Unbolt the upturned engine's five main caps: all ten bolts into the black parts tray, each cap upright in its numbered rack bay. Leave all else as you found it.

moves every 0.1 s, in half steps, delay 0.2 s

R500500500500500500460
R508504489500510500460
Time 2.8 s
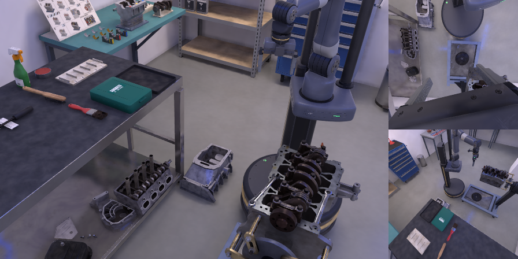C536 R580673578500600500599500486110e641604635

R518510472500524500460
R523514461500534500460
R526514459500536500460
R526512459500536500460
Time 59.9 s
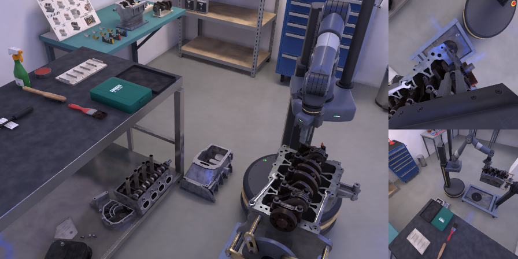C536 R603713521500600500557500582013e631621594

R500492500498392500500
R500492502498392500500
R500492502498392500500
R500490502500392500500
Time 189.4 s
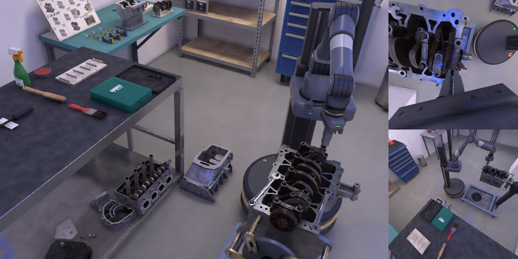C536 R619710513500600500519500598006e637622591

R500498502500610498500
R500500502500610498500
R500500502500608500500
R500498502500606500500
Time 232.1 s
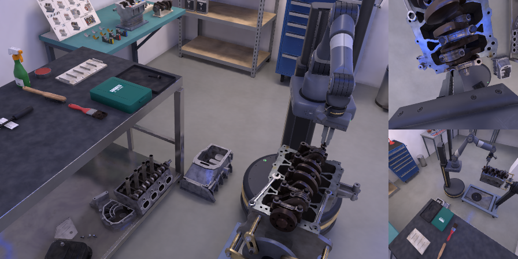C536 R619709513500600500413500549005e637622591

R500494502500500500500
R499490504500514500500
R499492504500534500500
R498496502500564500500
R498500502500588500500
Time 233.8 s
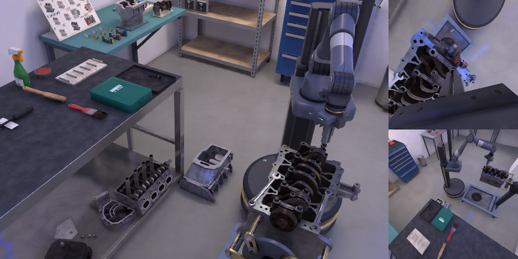C536 R619707513500600500593500537006e638621591

R500514502
R500516502
R499516504500500500500
hold
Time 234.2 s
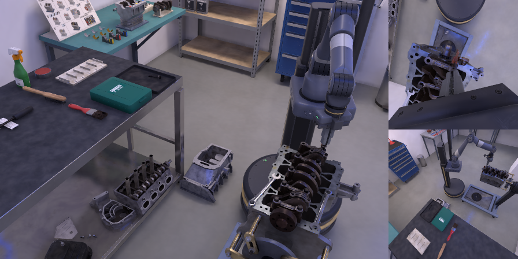C536 R619709513500600500598501520006e637622591

hold
R499516504502484498500
R500516502502464500500
R500516502502436500500
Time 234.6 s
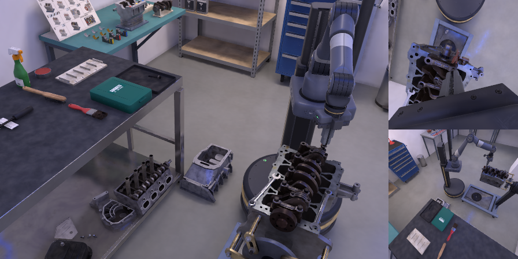C536 R619709513500600499598501521006e637621591

R500516502502410500500
R502516502502396500500
R502516502502394500500
R501516504502396500500
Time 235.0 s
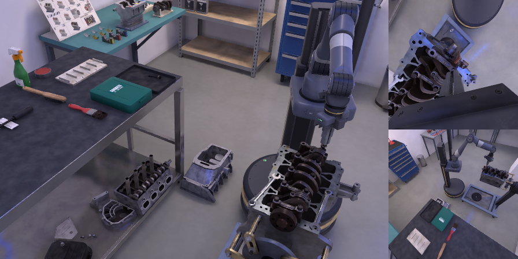C536 R618709513500600499567501574006e637622591

R501516504500394500500
R501516504500396500500
R501516504502394500500
R503516504502394500500
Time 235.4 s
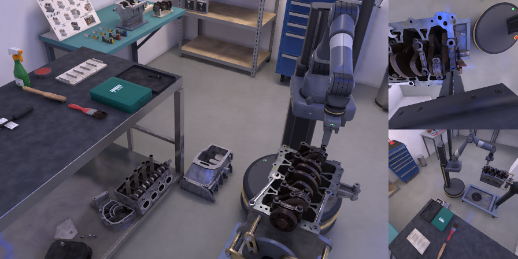C536 R618708513500600499507501600005e637621591

R503516504502394500500
R503516504502394500500
R503516504502402500500
R503516504502438498500
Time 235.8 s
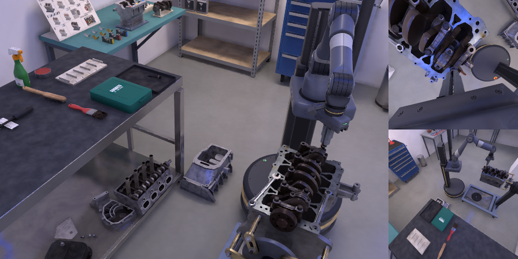C536 R618708513499600499436501577005e637621591

hold
hold
hold
R503502504
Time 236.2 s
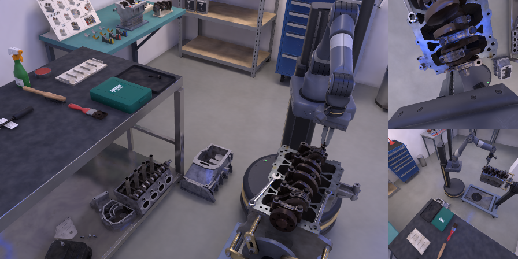C536 R618708513500600499413500549005e637622591

R503490506502502500517
R501486504500514500500
R499486504500532500500
R500494502500564500500
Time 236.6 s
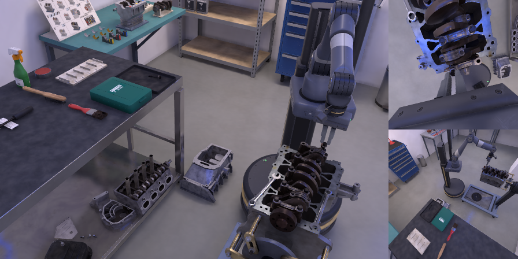C536 R619707513500600500416500555022e638621592

R500498502500594500500
R500500502500604500500
R498498502500606500500
R500498502498606500500
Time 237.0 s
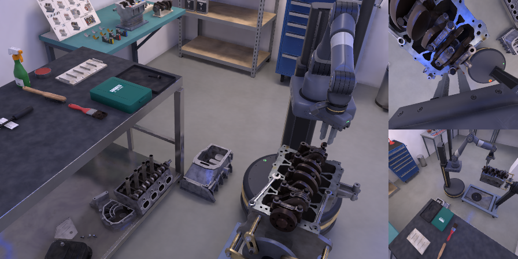C536 R619706513499600500461500592022e638621592

R500498502498608500500
R500500502500606498500
R498500502500608498500
R498500502500608500500
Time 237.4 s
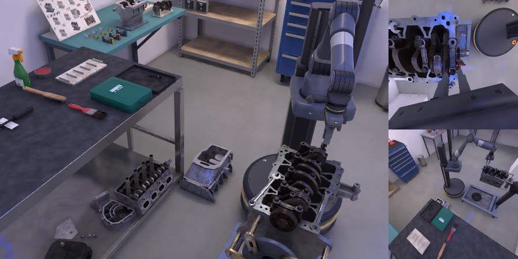C536 R619706513500600500548500588022e638621592

R500498502500608500500
R500498502500606500500
R500498502500608500500
R500500502500608500500
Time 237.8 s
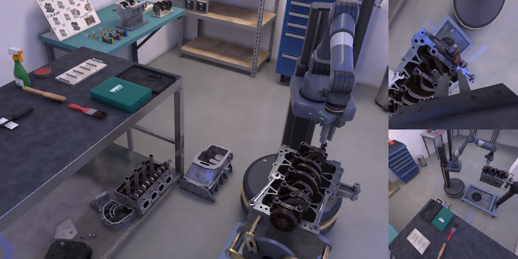C536 R619706513500600500596500527022e638621592

R500500502500608500500
R500500502500610500500
R500498502498610500500
R502498502498606500500
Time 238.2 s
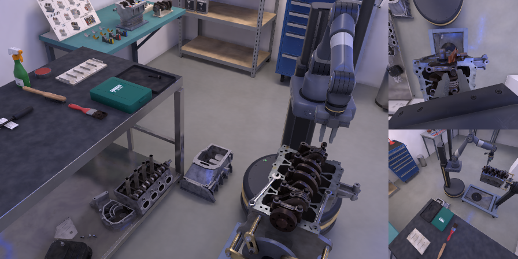C536 R619706513500600500590500457022e638621591

R502498502500608500500
R500500502500606498500
R500500502498608500500
R500498502500608500500
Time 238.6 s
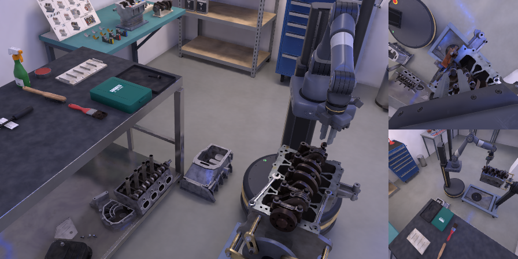C536 R619707513500600500523500403022e638621591

R500498502500608500500
R500500502500608500500
R500500502498608500500
R500498502498610500500
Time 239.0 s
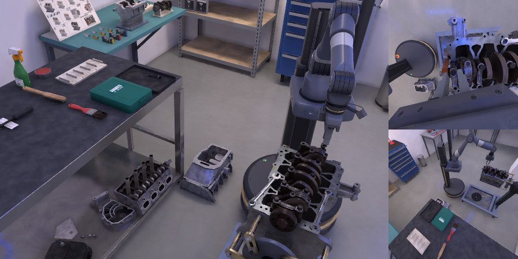C536 R619707513500600500455500411022e638621591

R500498502500608500500
R500498502500606500500
R500498502500598500500
R500498502500564500500
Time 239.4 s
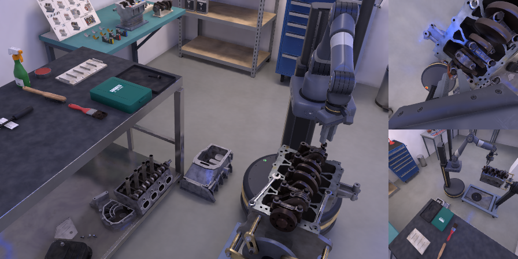C536 R619706513500600500402500481022e638621591

hold
hold
hold
R500500502500470500500
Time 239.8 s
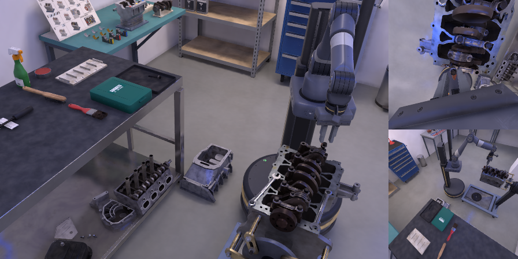C536 R619706513500600500400500499022e638621591

R500502502500442500500
R499504504500430500500
R499504504500428500500
R498502502498430500500
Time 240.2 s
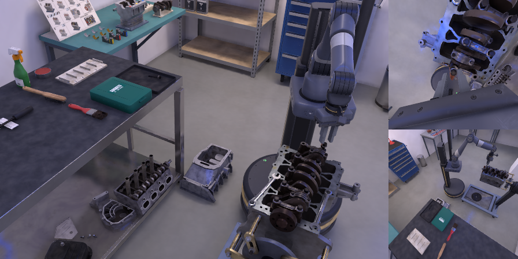C536 R619707513500600500409500459022e638621591

R498504500498434500500
R498508502500458500500
R500512502
R500512502
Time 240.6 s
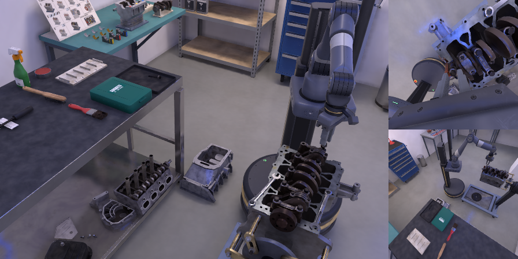C536 R618708513500600500430499429022e637622591

R500510502
R500506502
hold
R500500502
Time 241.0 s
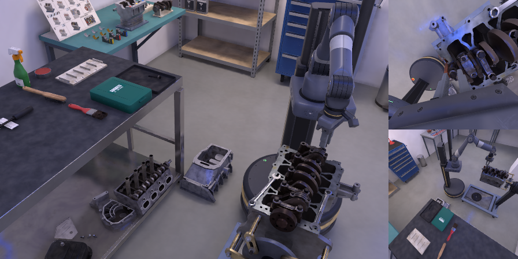C536 R618711513500600500430500428022e637622590

hold
R500498502500500500478
hold
hold
hold
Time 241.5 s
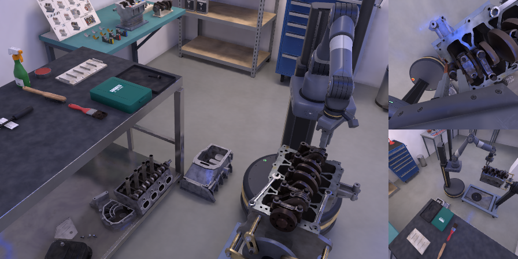C536 R618711513500600500430500428014e637622590

hold
hold
R500498502500484500500
R500498502500464500500
R500498502500436500500
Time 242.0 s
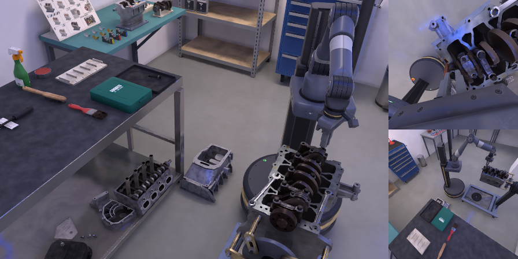C536 R618711513500600500434500425013e637622590

R500496502500410500500
R500496502500398500500
R500494502500396500500
R500494502500396500500
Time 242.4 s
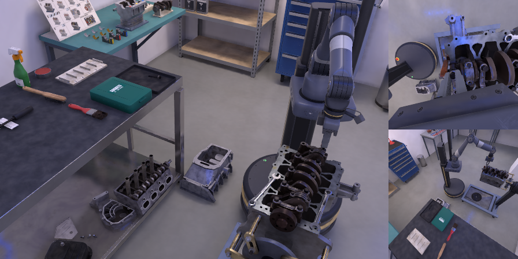C536 R618711513500600500488500401013e637622590

R500492502500394500500
R500492502500396500500
R500492502500396500500
R500490502500396500500
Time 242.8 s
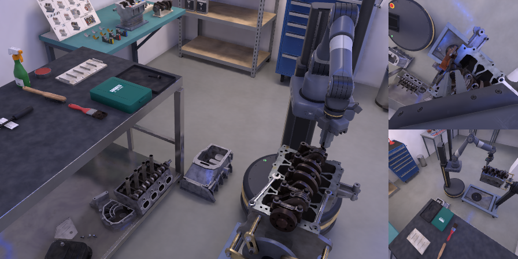C536 R619711513500600500561500421013e637622590

R499490504500404500500
R499490504500438500500
hold
hold
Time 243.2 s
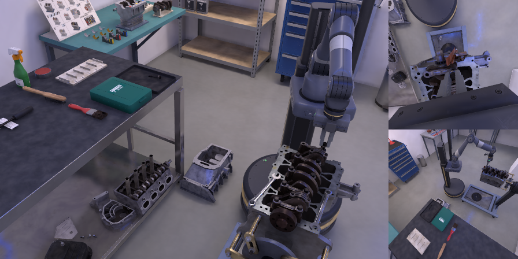C536 R619711513500600500597500474013e637622590

hold
R499490504500486500500
R499490504500466500500
R499490504500444500500
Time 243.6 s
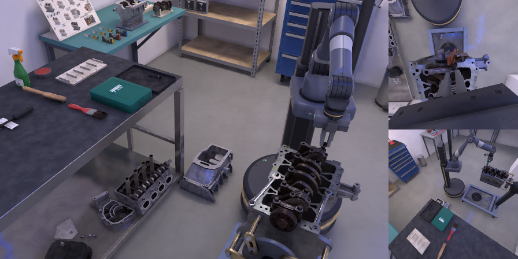C536 R619711513500600500598500480013e637622590

R499490504500426500500
R499490504500420502500
R499490504500418502500
R499490504500416500500
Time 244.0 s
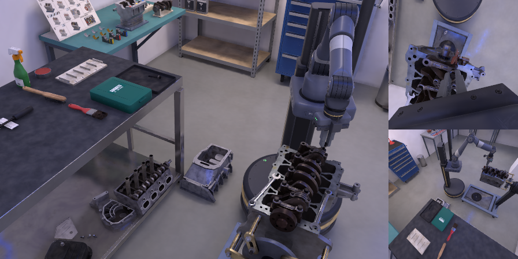C536 R619711513500600500596500529013e637622590

R499490504500414500500
R499492504500416500500
R500500502500422500500
R500502502500452500500
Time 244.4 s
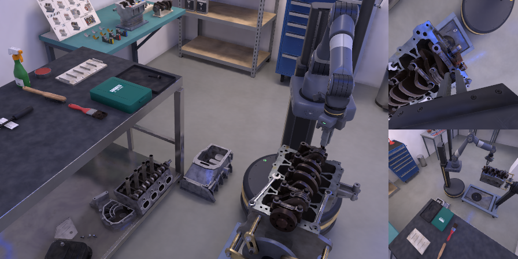C536 R619709513500600499560500580013e637622591

R500500502500482500500
hold
hold
R500498502500484500500
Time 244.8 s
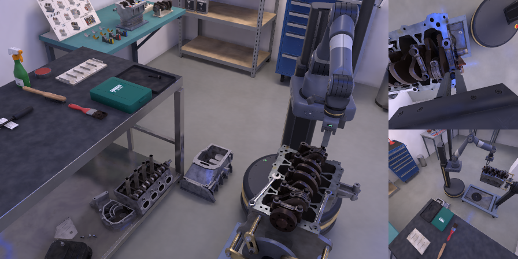C536 R619710513500600500541500591013e637622591

R500498502500466500500
R500498502500440500500
R500498502500420502500
R500498502500412502500
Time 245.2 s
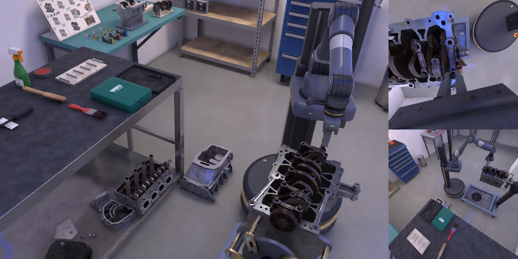C536 R619710513500600500508500600013e637622591

R500498502500410500500
R500498502500406500500
R500498502500408500500
R500498502500408500500
